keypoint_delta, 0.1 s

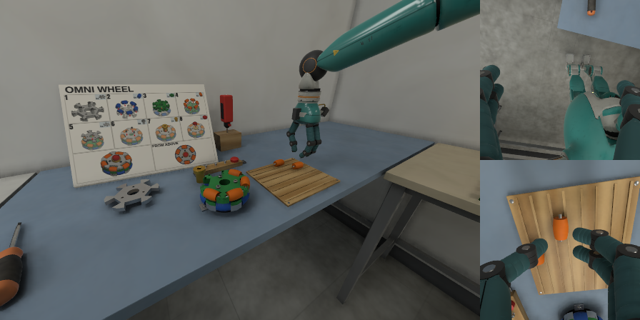R 193 195 481, 0 100 -1, 43 -1 -90, 28, tips 0 -23 145, 12 22 146, -12 22 147. L -346 -183 -52, 0 100 0, 76 0 64, 126, tips 0 75 145, 12 -74 147, -12 -74 147. Base. Head -40 26. Camera 269, 0 43 90, 100 0 0

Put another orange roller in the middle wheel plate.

R501509499500499501499500501t500500500i500500500m500500500 L500500500 B500500500
